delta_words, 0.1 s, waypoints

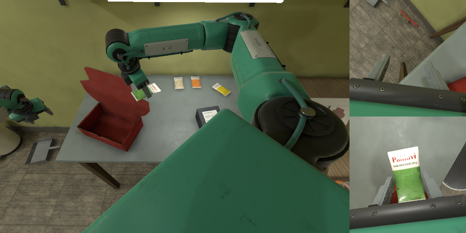R -120 457 462, 20 97 13, 55 0 -84, 57. L -618 601 431, -22 93 30, 80 0 60, 70. Base. Head -43 54. Camera 732, 0 81 59, 100 0 0

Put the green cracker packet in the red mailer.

R left 33 down 16 near 38 ccw 7 close 3 L right 0 tipaway 0 B500500500
